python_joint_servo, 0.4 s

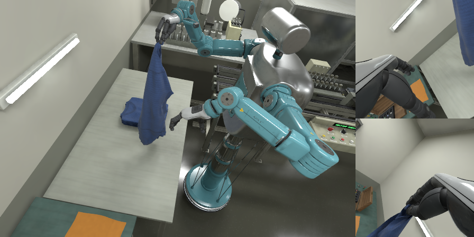R joints 78 1 -25 77 64 -69 -11, 548 61 819, 31 56 -77, 36 68 64, 0, tips 13 37 125, 22 49 125, 5 51 124. L joints 12 101 6 126 87 -68 40, 377 376 642, 0 0 -100, -100 0 0, 96, tips 15 12 123, 21 -106 124, 4 -106 125. Torso joints 623. Base. Camera 438 875 1219, -2 -69 -73, -99 -10 13
right.servo_j([1.365, 0.024, -0.434, 1.343, 1.118, -1.209, -0.189])
right.gripper.move(0.000)
right.move_thumb(0.013, 0.037, 0.125)
right.move_index(0.022, 0.049, 0.125)
right.move_middle(0.005, 0.051, 0.124)
left.servo_j([0.211, 1.770, 0.106, 2.206, 1.514, -1.189, 0.702])
left.gripper.move(0.096)
left.move_thumb(0.015, 0.012, 0.123)
left.move_index(0.021, -0.106, 0.124)
left.move_middle(0.004, -0.106, 0.125)
torso.move(0.623)
base.move(0.000, 0.000, 0.000)

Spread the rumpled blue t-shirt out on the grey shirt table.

right.servo_j([1.335, 0.084, -0.402, 1.425, 1.159, -1.257, -0.182])
right.move_thumb(0.019, 0.068, 0.110)
right.move_index(0.018, 0.029, 0.115)
right.move_middle(0.005, 0.043, 0.120)
left.servo_j([0.213, 1.769, 0.105, 2.208, 1.514, -1.190, 0.703])
base.move(0.009, 0.030, -0.006)
